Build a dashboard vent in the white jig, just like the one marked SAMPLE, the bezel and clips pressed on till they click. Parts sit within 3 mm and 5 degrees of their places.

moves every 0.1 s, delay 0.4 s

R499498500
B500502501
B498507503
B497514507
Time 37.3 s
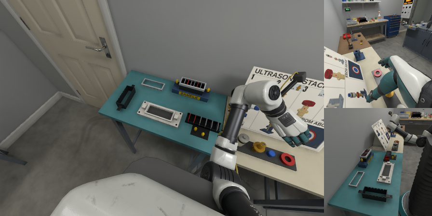C555 R621615312558577525543497410096t515488623i521606624m504606625r487607622l472604602e546622267 E523555

B495521511
B493527514
R496498499 B492533517
B491539520
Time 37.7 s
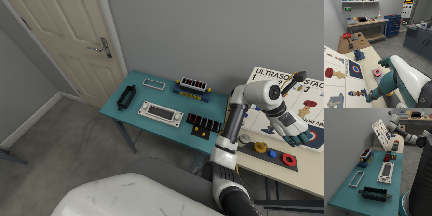C555 R620615312558578525543497410096t515488623i521606624m504606625r487607622l472604602e546622267 E523555

B489544522
B488549524
B487552526
B486555528
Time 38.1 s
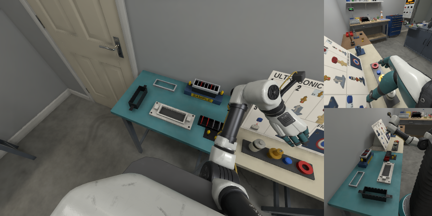C555 R620615312558578525543497410096t515488623i521606624m504606625r487607622l472604602e547622267 E523555

B485557530
B485558530
B485559530
B485558529
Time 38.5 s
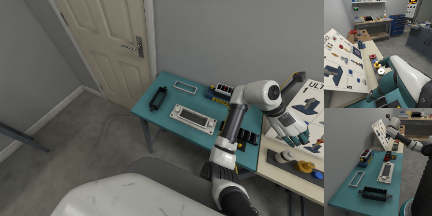C555 R620615312558578525543497410096t515488623i521606624m504606625r487607622l472604602e549622266 E523555

B486556529
B486554528
B487551526
B488547524
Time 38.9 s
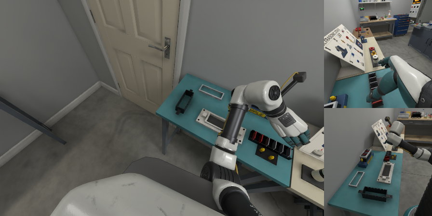C555 R621615312558578525543497410096t515488623i521606624m504606625r487607622l472604602e546622267 E523555

B489544522
B491538519
B492533516
B494527514
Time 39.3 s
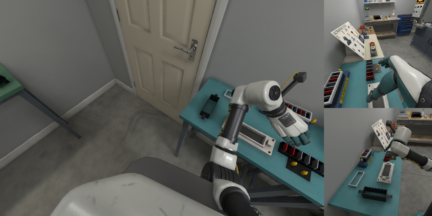C555 R621615312558577525543497410096t515488623i521606624m504606625r487607622l472604602e547622267 E523555

B495520510
B497512506
B498506503
hold
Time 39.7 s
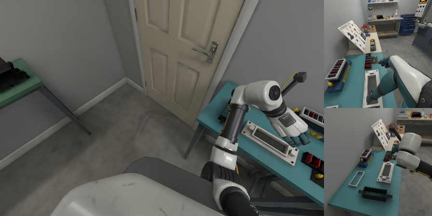C555 R621615312558577525543497410096t515488623i521606624m504606625r487607622l472604602e548622267 E523555

hold
hold
hold
hold
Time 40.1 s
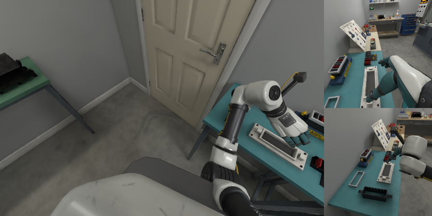C555 R621615312558577525543497410096t515488623i521606624m504606625r487607622l472604602e547622267 E523555

hold
hold
hold
hold
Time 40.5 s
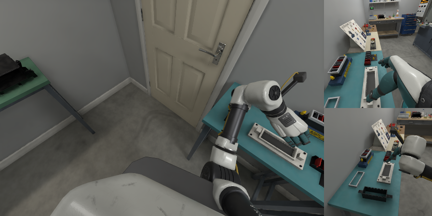C555 R621615312558578525543497410096t515488623i521606624m504606625r487607622l472604602e546622267 E523555

E488498
E463495
E430491
E397487
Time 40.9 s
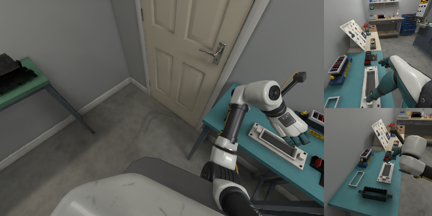C555 R621615312558578525543497410096t515488623i521606624m504606625r487607622l472604602e546622267 E523555

E372484
E357482
E355481
E365482
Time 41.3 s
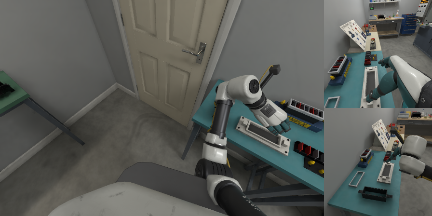C554 R606615331553578535558497419096t515488623i521606624m504606625r487607622l472604602e540622274 E513554

E387485
E419490
hold
hold
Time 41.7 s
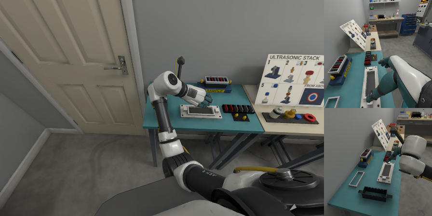C549 R524616374520578560596497472096t515488623i521606624m504606625r487607622l472604602e508623288 E475549

hold
hold
hold
hold
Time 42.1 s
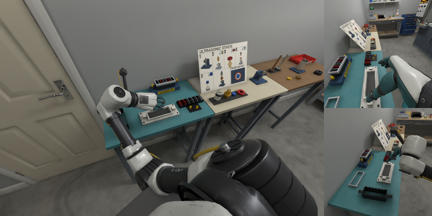C547 R486617374503578563600497499096t515488623i521606624m504606625r487607622l472604602e494624287 E459547

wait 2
Ri501500500r500495501
Rm501500500r500472499l501485506
Ri502500500m502500500r501440477l505454502
Rr502441452l507437478
Rr505465447l506452454
Rr503491467l504480458
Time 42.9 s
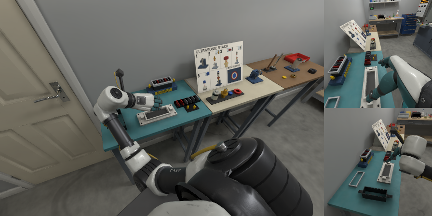C547 R485617374502578563600497500096t515488623i522605624m504606625r487604622l472604602e493624287 E459547

Rr500499491l501498479
Rr500500498l500501493
R498498498499497500500r499501498l501501496
R497498499498494500500
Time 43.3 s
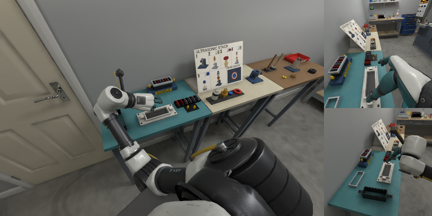C547 R485617374502578563600497500096t515488623i523606624m506606625r490540573l478538574e493624287 E459547

R497498499498494500500
hold
hold
R500499498
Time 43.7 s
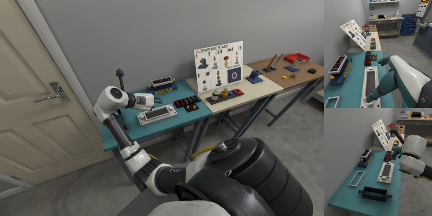C547 R484617374501578562600497502096t515488623i523606624m506606625r490540567l479539560e493624287 E459547

hold
hold
hold
R499499499499499500500
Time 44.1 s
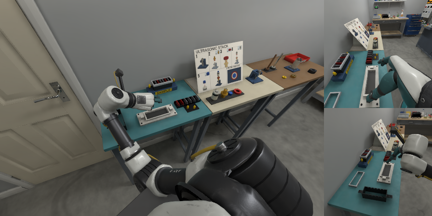C547 R483617374498579561600497506096t515488623i523606624m506606625r490540566l479539559e493624287 E459547

R498500500498497499500
R497502501496495499500
R496504501495492498500
R494505501493490498500
R493506502491488497500
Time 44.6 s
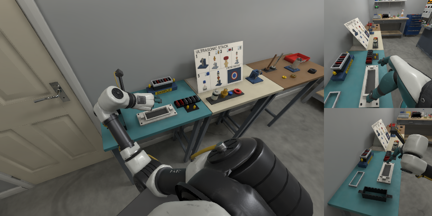C547 R483617374498580560600497508096t515488623i523606624m506606625r490540566l479539559e493624287 E459547

R492507502490486497500
R491509502489484497500
R490509501488482496500
R489509502488480496500
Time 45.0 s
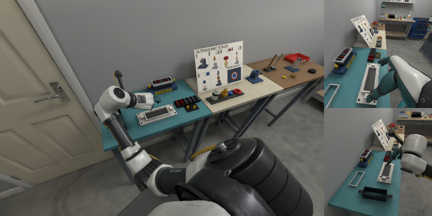C547 R481620375493585552598496521096t515488623i523606624m506606625r490540566l479539559e494624287 E459547

R488510501488477495500
R487510501487475495500
R486510500487473495500
R486510500488472494500
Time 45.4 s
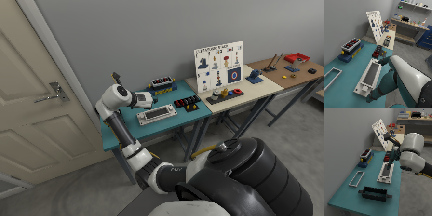C547 R477625375487593535590496544096t515488623i523606624m506606625r490540566l479539559e495624289 E459547

R485510499488470494500
R485509498489468494500
R485507497490466495500
R485507497491464495500
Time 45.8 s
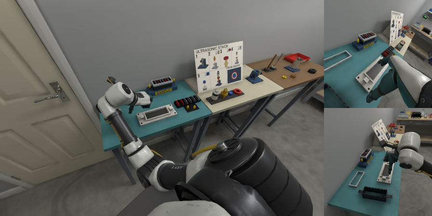C547 R472629375485598516572500570096t515488623i523606624m506606625r490540566l479539559e495624291 E459547

R486506497493464495500
R486505497494463495500
R486504496496462495500
R486503496497461495500
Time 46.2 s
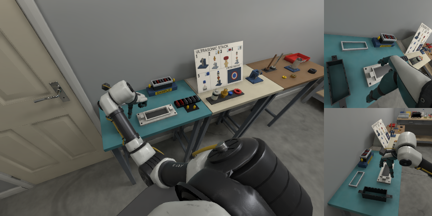C547 R467633374491599495535508593096t515488623i523606624m506606625r490540566l479539559e497624293 E459547

R487503497499461496500
R487501498501462497500
R487500498502462498500
R486499498503463499500
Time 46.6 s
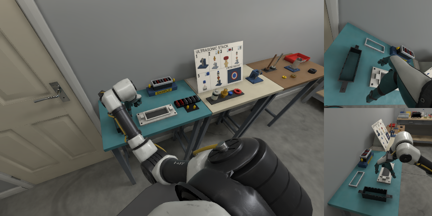C547 R461636373505599486479515597096t515488623i523606624m506606625r490540566l479539559e499623296 E459547

R487498498505463499500
R487497498506464500500
R487496498507465501500
R487496498508467502500
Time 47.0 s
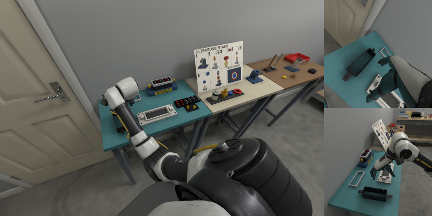C547 R457637373514599492439516578096t515488623i523606624m506606625r490540566l479539559e500623299 E459547

R487496498509469502500
R487495498510471502500
R488494499510473503500
R489493499509475504500
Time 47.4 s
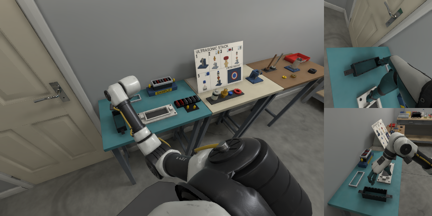C547 R451637373514599509407510536096t515488623i523606624m506606625r490540566l479539559e502622302 E459547

R489493499509476504500
R489493498509478504500
R490494498509481503500
R491494498508484503500
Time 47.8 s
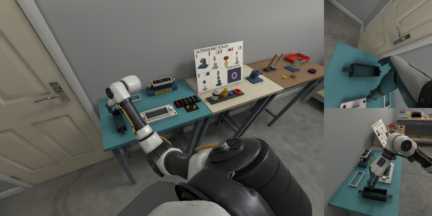C547 R446635374504596526400504500096t515488623i523606624m506606625r490540566l479539559e503622304 E459547

R492494498507486503500
R494494498506488503500
R495495498505490503500
R496495498504493502500
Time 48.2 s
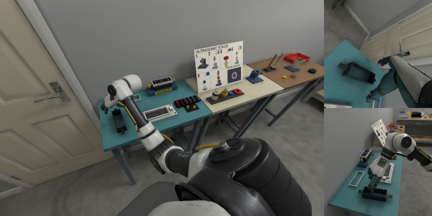C547 R441633374492593536403501476096t515488623i523606624m506606625r490540566l479539559e504622305 E459547

R497496498503495502500
R497497498502497501500
hold
hold
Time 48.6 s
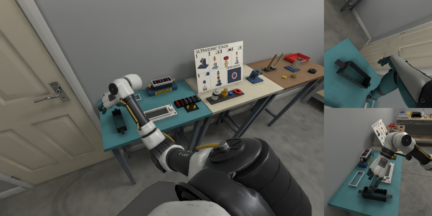C547 R439631374483590541408500461096t515488623i523606624m506606625r490540566l479539559e505621306 E459547

hold
hold
hold
R500498497
